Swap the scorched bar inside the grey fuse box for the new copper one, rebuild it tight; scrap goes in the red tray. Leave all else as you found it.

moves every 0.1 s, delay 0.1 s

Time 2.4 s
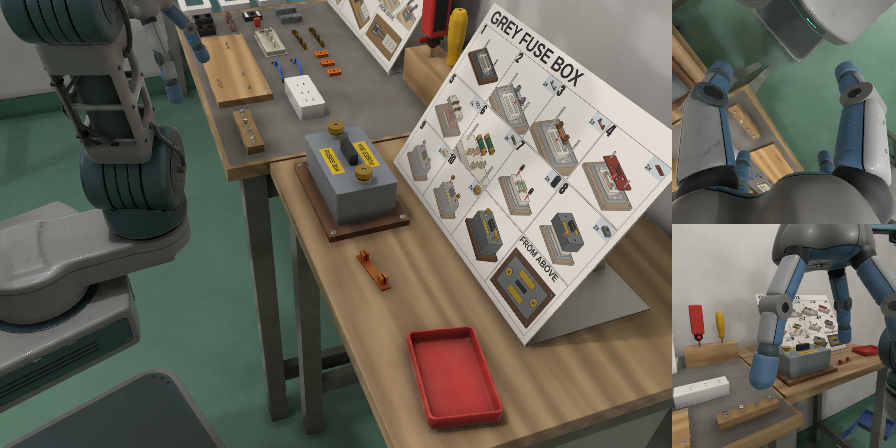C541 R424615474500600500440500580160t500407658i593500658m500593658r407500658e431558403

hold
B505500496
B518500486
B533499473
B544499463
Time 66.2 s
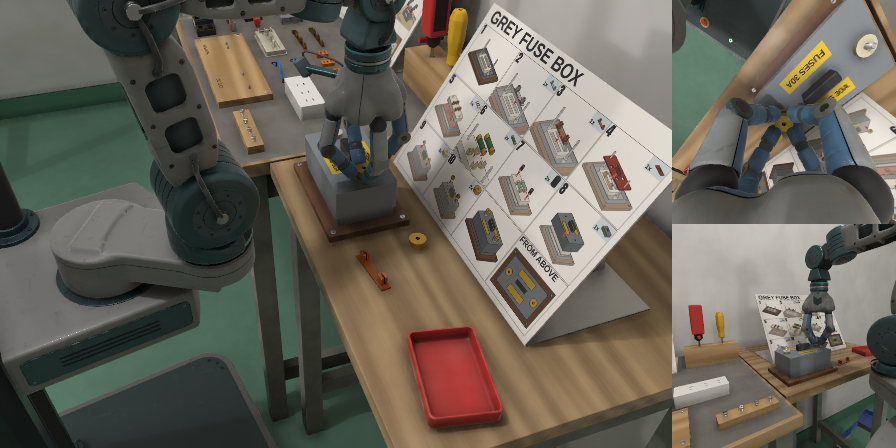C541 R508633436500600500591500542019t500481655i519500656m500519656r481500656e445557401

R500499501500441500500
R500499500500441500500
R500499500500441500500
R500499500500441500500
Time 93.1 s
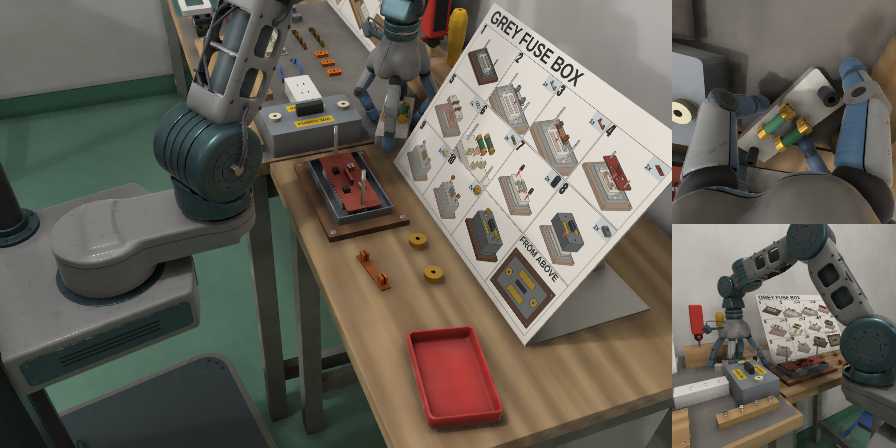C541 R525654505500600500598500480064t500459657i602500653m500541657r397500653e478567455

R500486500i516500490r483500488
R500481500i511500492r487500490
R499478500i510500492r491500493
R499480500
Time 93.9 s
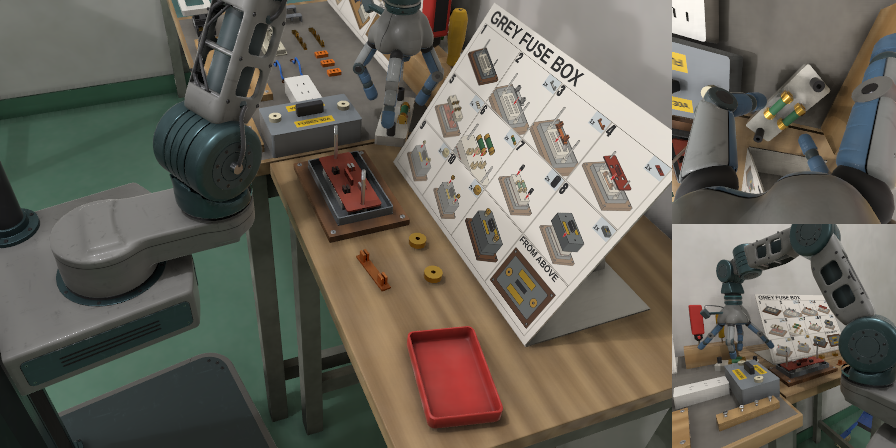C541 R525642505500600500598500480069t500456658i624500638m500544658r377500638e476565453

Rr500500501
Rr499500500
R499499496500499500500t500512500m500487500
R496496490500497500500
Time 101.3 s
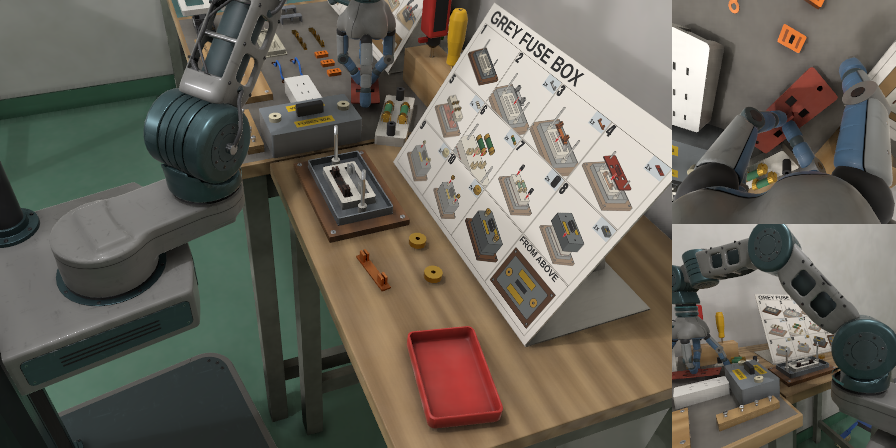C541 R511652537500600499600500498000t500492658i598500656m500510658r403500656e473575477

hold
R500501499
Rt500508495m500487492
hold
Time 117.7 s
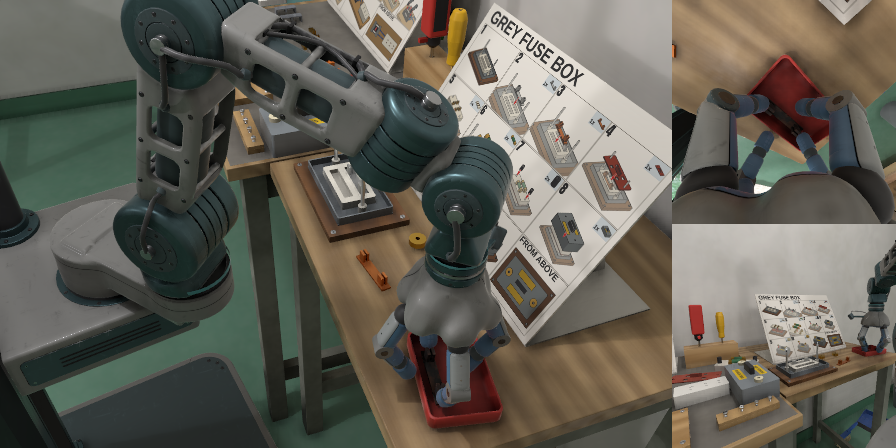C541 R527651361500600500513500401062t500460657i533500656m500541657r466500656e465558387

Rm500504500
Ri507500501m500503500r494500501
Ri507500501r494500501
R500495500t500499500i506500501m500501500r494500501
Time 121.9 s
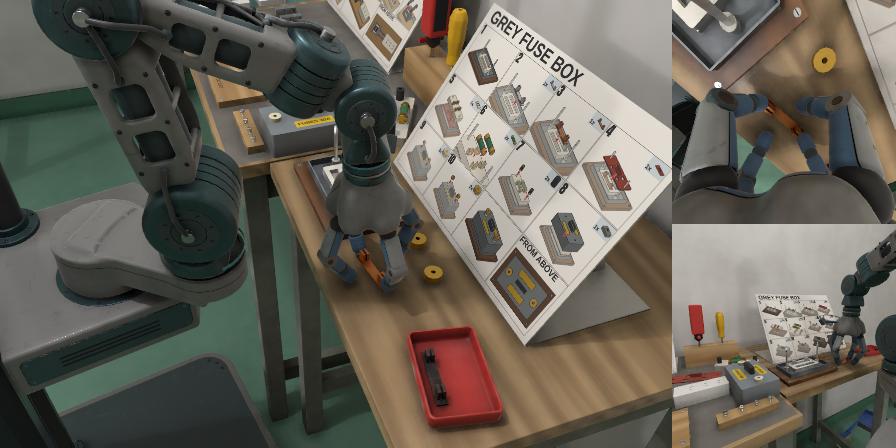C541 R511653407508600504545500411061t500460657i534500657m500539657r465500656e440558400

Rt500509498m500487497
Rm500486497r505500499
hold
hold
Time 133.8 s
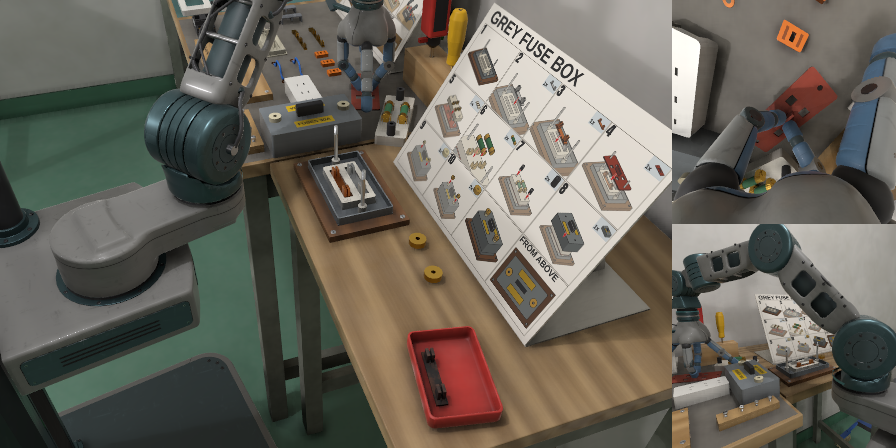C541 R512653537500600499600500499001t500491659i624500639m500511659r376500638e474575477

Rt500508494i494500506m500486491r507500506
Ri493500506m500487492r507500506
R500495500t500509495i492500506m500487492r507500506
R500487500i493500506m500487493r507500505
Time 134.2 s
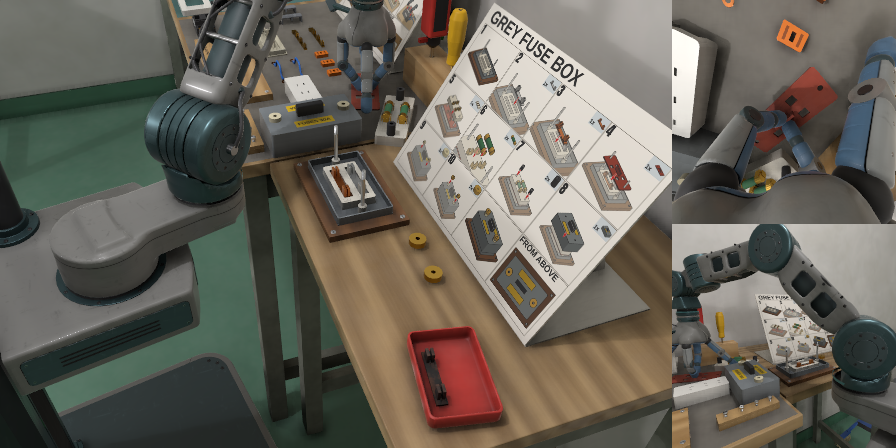C541 R512653537500600499600500499000t500491657i618500643m500509658r382500643e473575477

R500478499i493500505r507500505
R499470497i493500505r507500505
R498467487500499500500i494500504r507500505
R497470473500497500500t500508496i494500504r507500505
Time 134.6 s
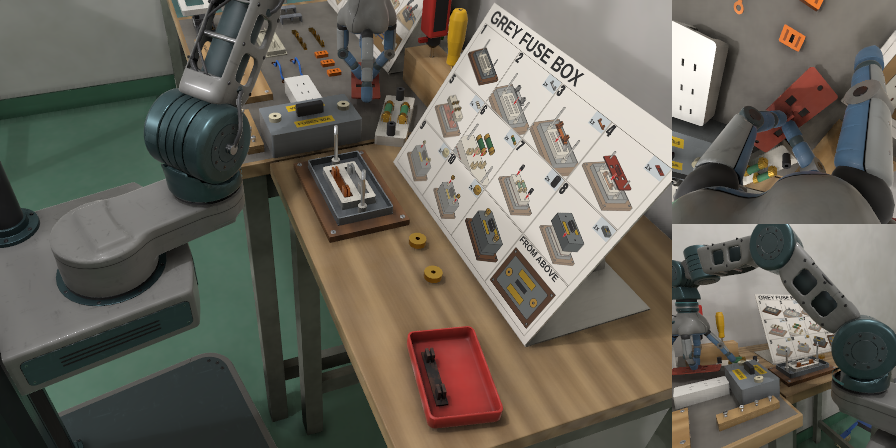C541 R512643536500600500600500499000t500492657i610500649m500510658r389500649e472572474

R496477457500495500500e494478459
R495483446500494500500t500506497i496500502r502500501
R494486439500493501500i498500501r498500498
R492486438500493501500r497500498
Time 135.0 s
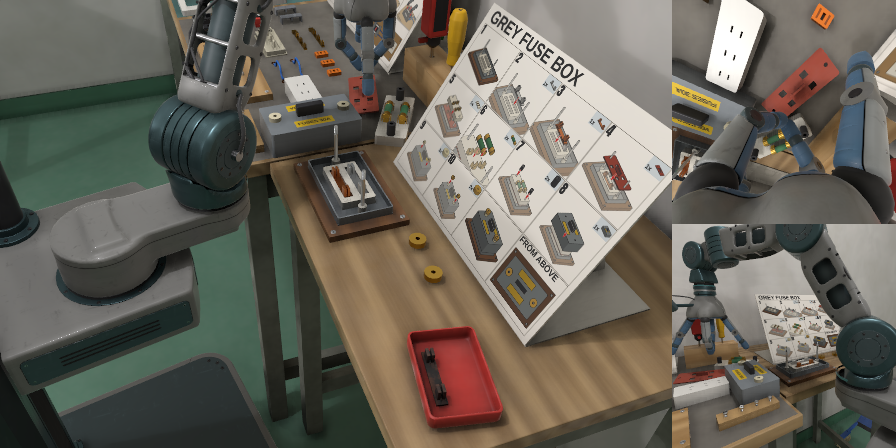C541 R510635520501600500600499505000t500494656i605500652m500507657r395500653e469564460

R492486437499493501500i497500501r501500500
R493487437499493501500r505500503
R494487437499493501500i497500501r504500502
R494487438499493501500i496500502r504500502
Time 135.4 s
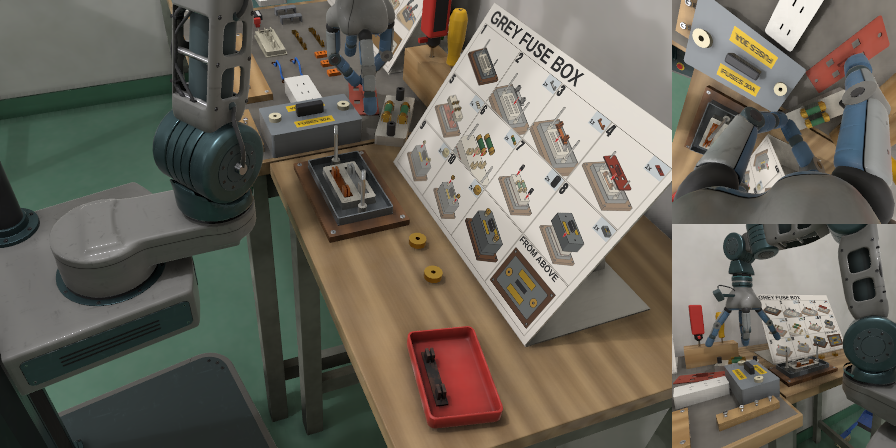C541 R507629491500600501599499517000t500493657i602500654m500507657r396500653e460557432

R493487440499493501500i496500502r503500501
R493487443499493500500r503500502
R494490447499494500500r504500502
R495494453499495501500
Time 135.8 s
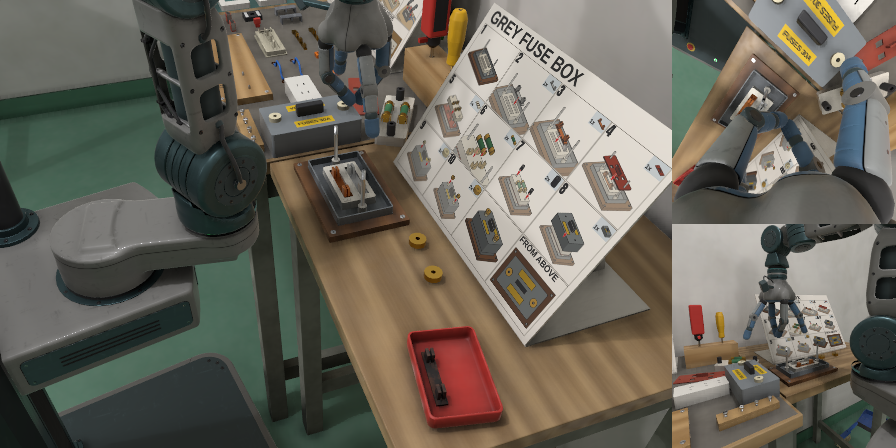C541 R505624469501600501597499525000t500493657i598500655m500507657r399500654e452556417

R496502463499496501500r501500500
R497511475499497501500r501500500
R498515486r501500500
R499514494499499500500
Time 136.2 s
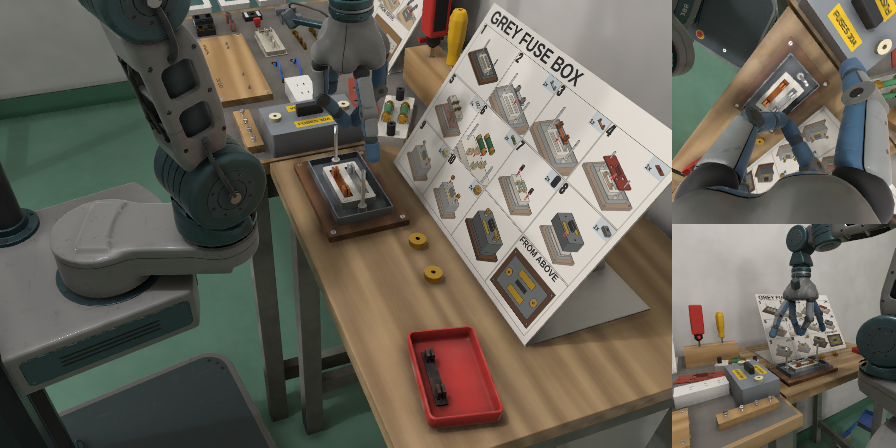C541 R502625452500600501595500532000t500493657i598500656m500507657r402500655e446558407

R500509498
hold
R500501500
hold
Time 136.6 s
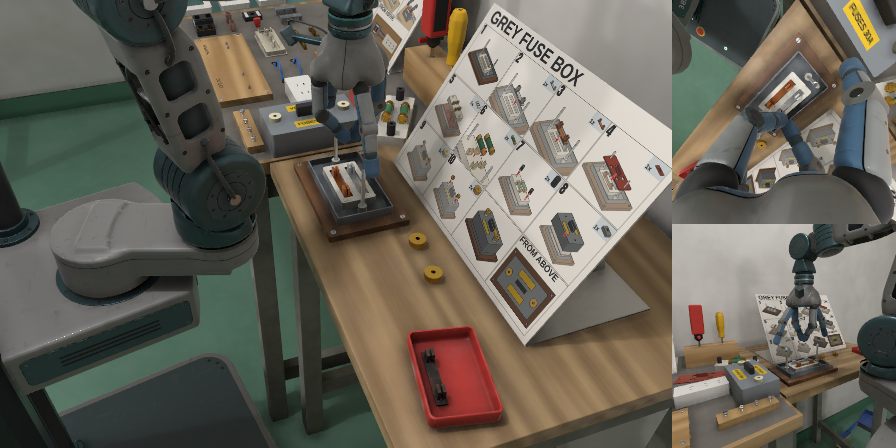C541 R502629451500600500595500532000t500493657i598500656m500507657r403500656e446558407

hold
hold
R501494504t500505497i502500499m500491494r497500499
R501489510500501500500t500498499i512500493m500499497r488500493
R502493522500503500500t500491501i515500491m500508500r481500489
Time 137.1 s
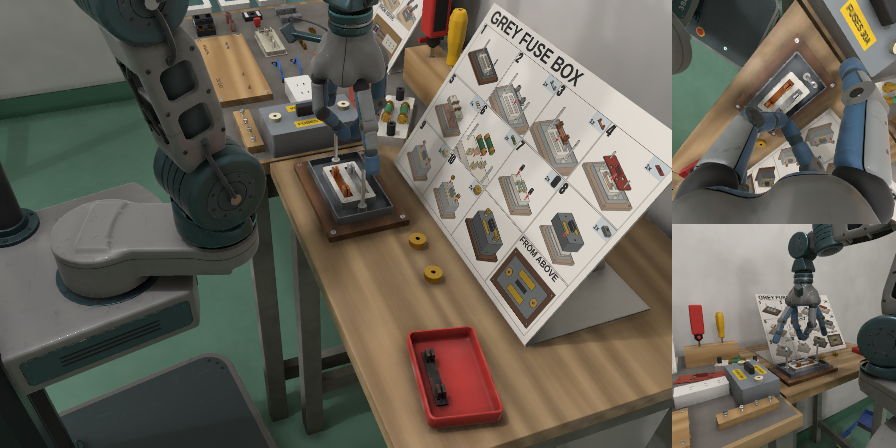C541 R503626453500600500595500532000t500493656i600500655m500508657r400500654e446557408

R504500533500504500500t500488501i520500488m500511501r485500490
R506505546500505500500i517500487r486500490
R506507555500506500500i513500490r488500491
R506508560500506500500r492500494
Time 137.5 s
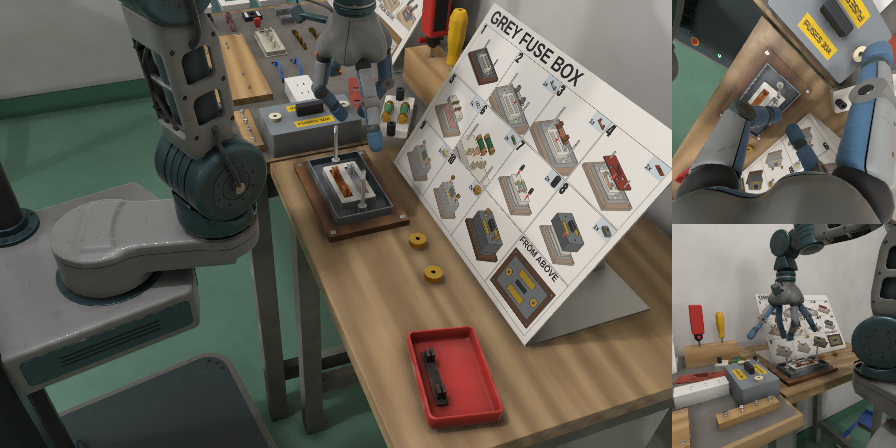C541 R504627468500600500597500526016t500482657i619500642m500517657r383500644e451556416

R506508562501506500500r495500495
R506508563501507500500
R507508563501507499500
R507509563501507499500
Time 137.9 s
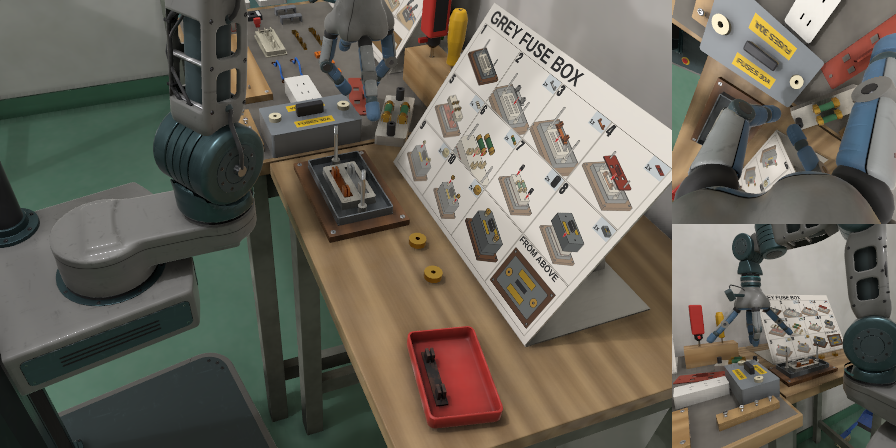C541 R507631497499600499599501515019t500481657i624500638m500519658r376500638e463558441

R507509562501507499500
R507509559501506499500
R506510555501505499500
R505514545501505500500
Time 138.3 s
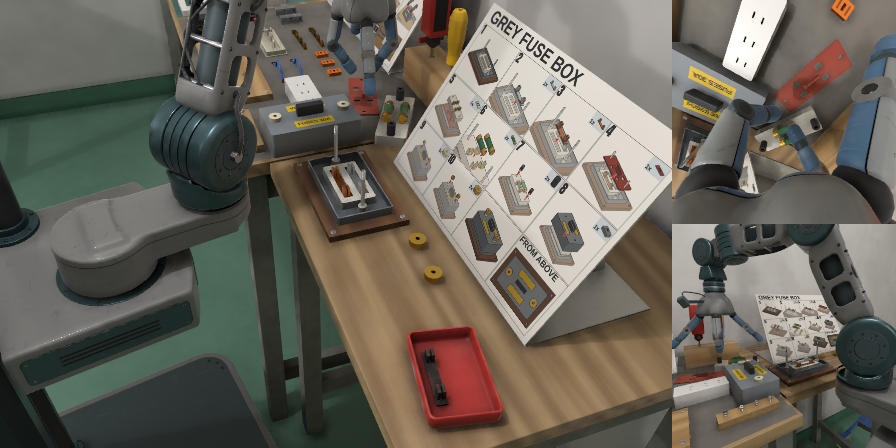C541 R510635522500600499600500506019t500481657i624500638m500519658r376500638e469565463

R504520534501504500500
R503523519501502499500
R502524508e505508505
R500519502e504504500
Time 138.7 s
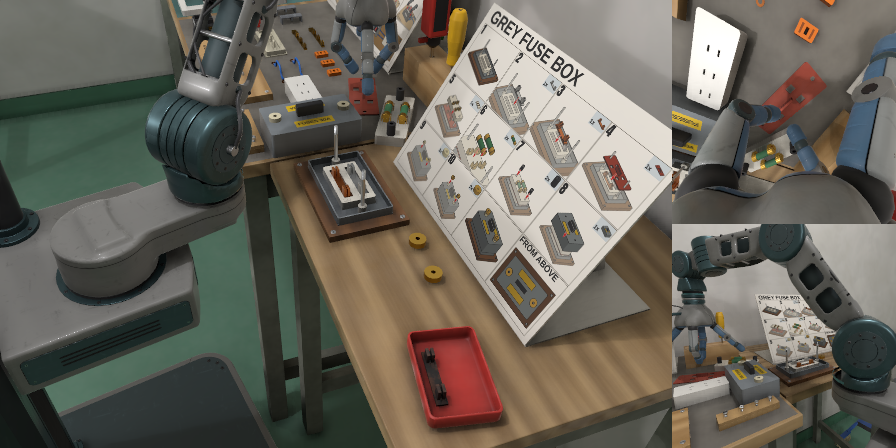C541 R511644532500600499600500502019t500481657i624500638m500519658r376500638e472571472

R501513500
R500506500
hold
hold
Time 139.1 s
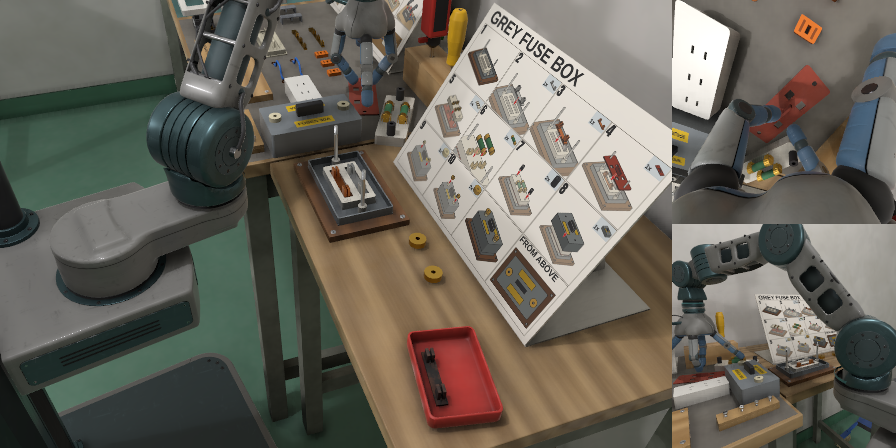C541 R511647532500600500600500502019t500481657i624500638m500519658r376500638e473571472

hold
hold
R500508499
R500515499
R500516500
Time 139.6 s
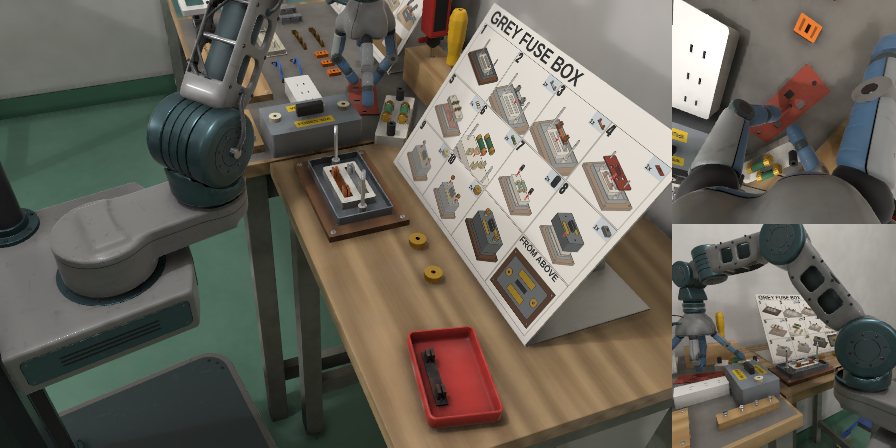C541 R511650532500600500600500502019t500481657i624500638m500519658r376500638e473571472

R500512500
R500507500
hold
hold
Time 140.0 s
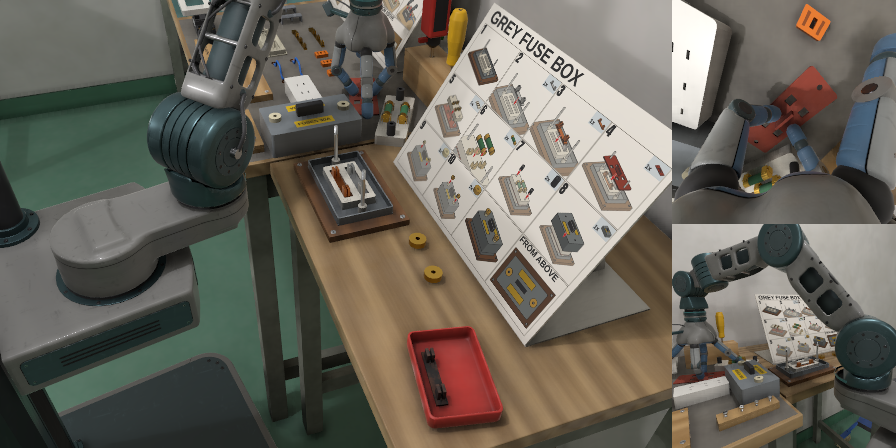C541 R511654532500600500600500502019t500481657i624500638m500519657r376500638e473572472

Rm500495500
R500501501
hold
Rt500502499m500499499
Rt500505498i498500502m500495497r502500502
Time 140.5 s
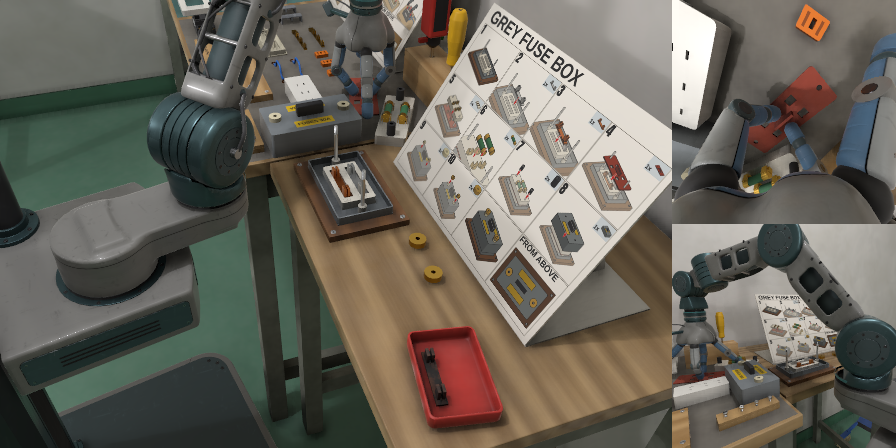C541 R511654532500600500600500502014t500481657i624500638m500514657r376500638e473572472

Ri494500505r506500505
Rt500504498i493500506m500495497r507500506
Rt500502499i493500506r507500506
Ri493500505m500498499r507500505
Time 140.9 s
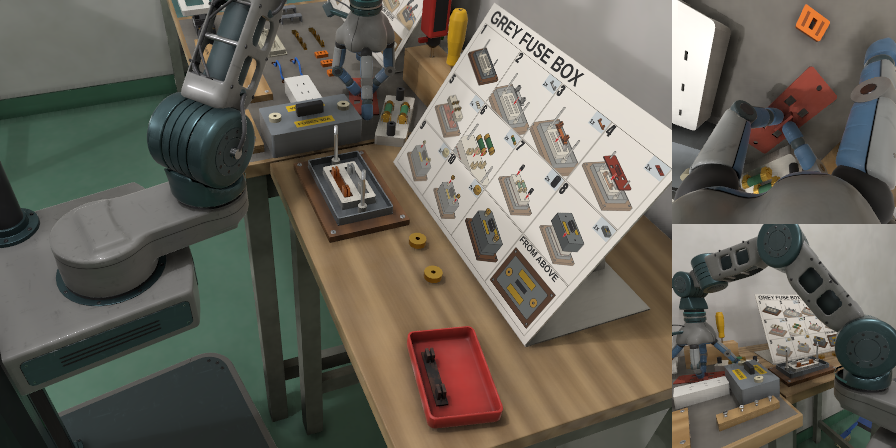C541 R511654532500600500600500502004t500486655i618500644m500510654r382500644e473572472

Ri493500505r507500505
Ri494500504r506500504
Ri493500505r507500505
Ri493500504r507500504
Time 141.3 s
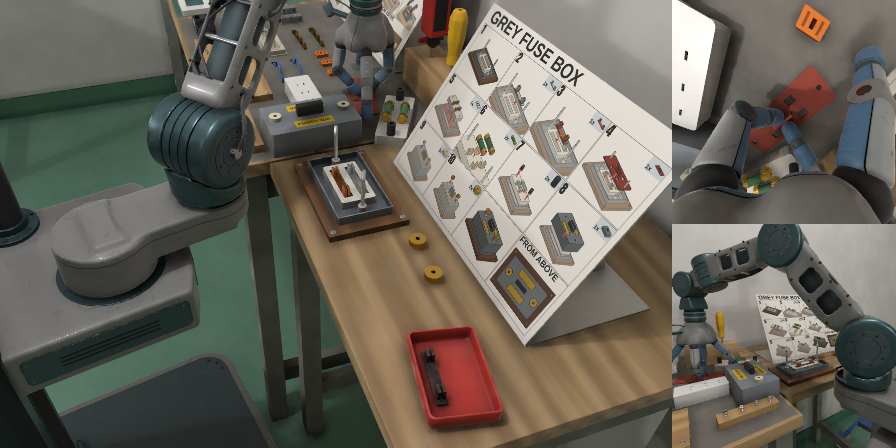C541 R511654532500600500600500502003t500486655i611500648m500509654r389500648e473572472

hold
hold
Ri496500502r504500502
hold
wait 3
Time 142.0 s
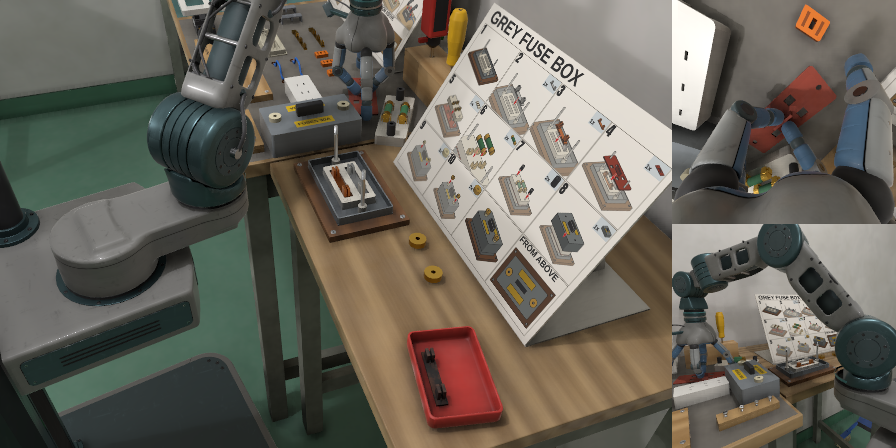C541 R511654532500600500600500502003t500486655i602500653m500509654r398500653e473572472

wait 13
R501499500
R501498500t500499501i506500497m500502501r494500497
Rt500497502i515500490m500507503r485500490
Rt500495502i519500486m500510503r481500486
Rt500496502i515500489m500508503r485500489
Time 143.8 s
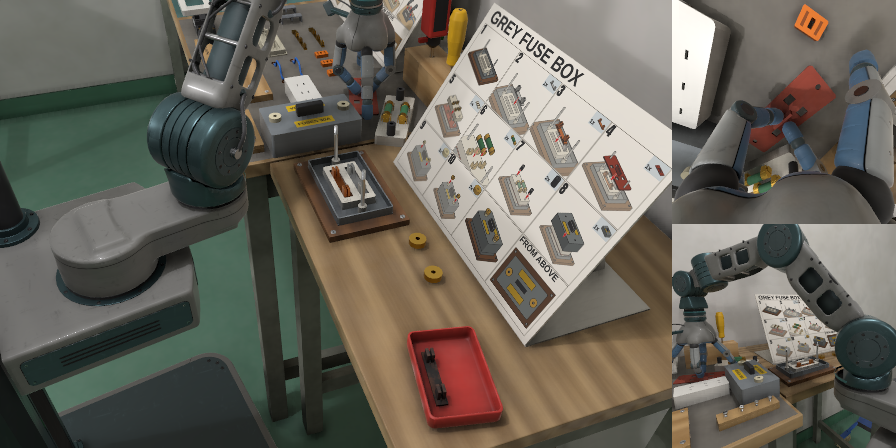C541 R511653532500600500600500502011t500484656i614500646m500514656r386500646e473572472

Ri509500493r491500493
hold
Ri503500498r497500498
Rm500501500
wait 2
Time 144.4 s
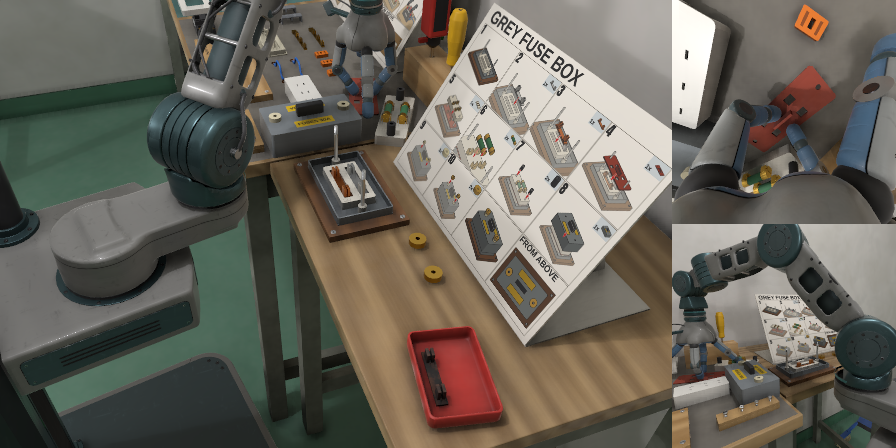C541 R511653532500600500600500502018t500481658i624500638m500519657r376500638e473572472

R499500499t500506500m500495500
hold
R499500499t500506500m500495500
Rt500506500m500495500
Rt500506500m500495500
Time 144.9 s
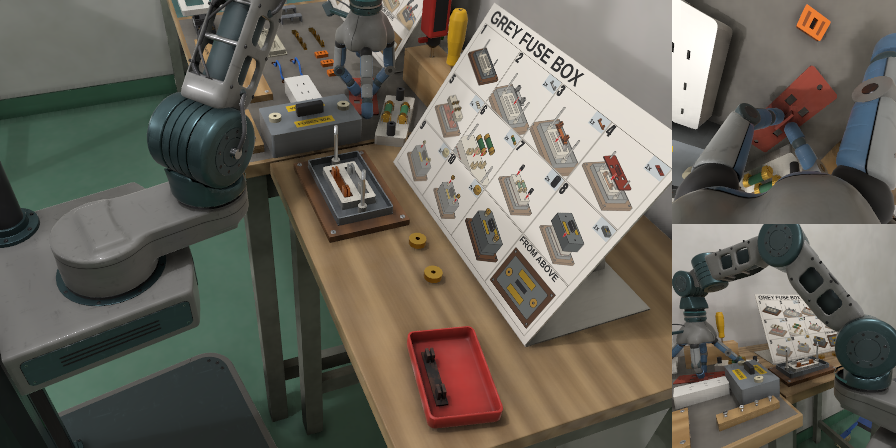C541 R511654532500600500600500502006t500488658i624500638m500513658r376500638e473572472

Rt500506500m500495500
Rt500500499m500497500
Rt500503498i499500501m500495497r501500501
Rt500506496i497500503m500490494r503500503
Rt500509495i493500506m500488492r507500506
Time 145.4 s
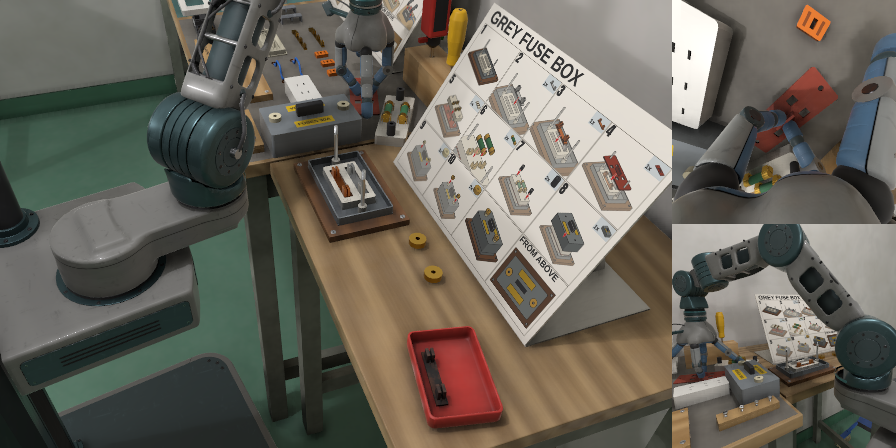C541 R511653532500600500600500502001t500491658i624500638m500511658r376500638e473572472

Ri493500506r507500506
Rt500509496i493500506r507500506
Rt500508496i493500505m500488494r507500505
Ri493500505r507500505
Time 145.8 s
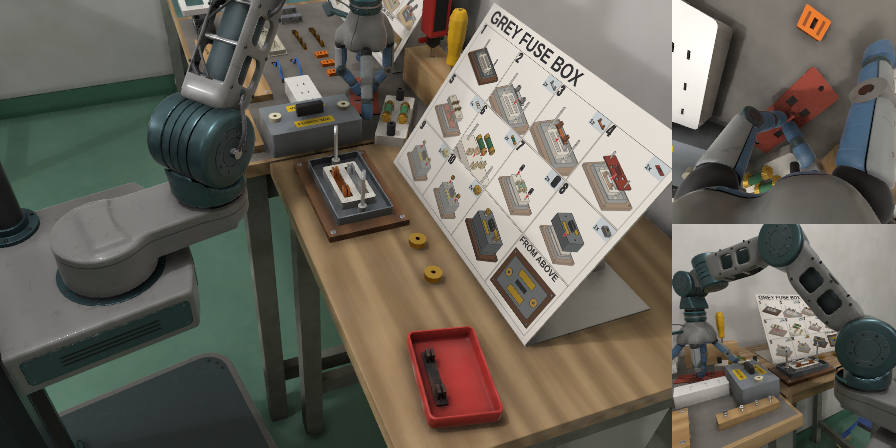C541 R511654532500600500600500502000t500492657i617500645m500510657r383500645e473572472

Ri493500505r507500505
R500498500i493500505r507500505
R500496500i493500505r507500505
R500492500
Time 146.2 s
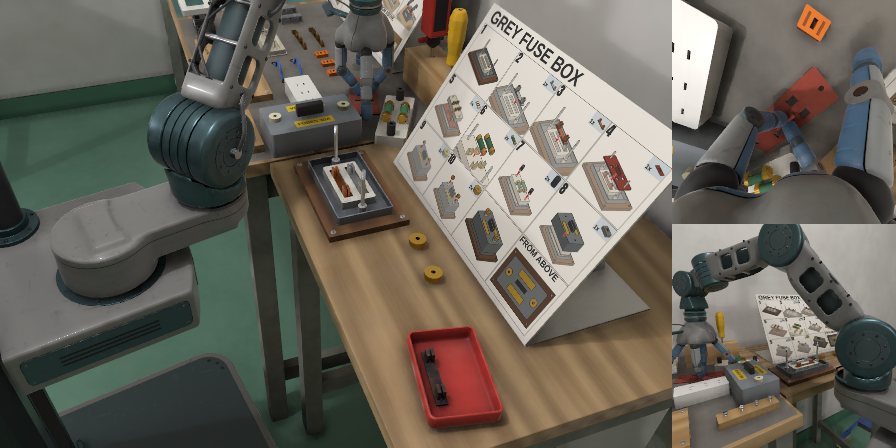C541 R511653532500600500600500502000t500492657i608500651m500510657r392500651e473572472

R500488500i499500500r501500500
R500486500i503500498m500487493r497500498
R500485500
R500489500i499500501r501500501
